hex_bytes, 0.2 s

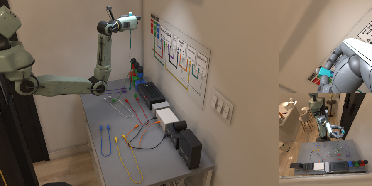R -60 427 1611, 3 4 100, 100 8 -4, 6, tips 22 38 128, 24 73 131, 8 54 76, -13 51 67. Base. Camera 1894, -1 52 85, 100 1 0

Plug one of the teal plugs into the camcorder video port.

88D8107E57DB7FF7E9FFF800800800800800800800800800800800800800800800
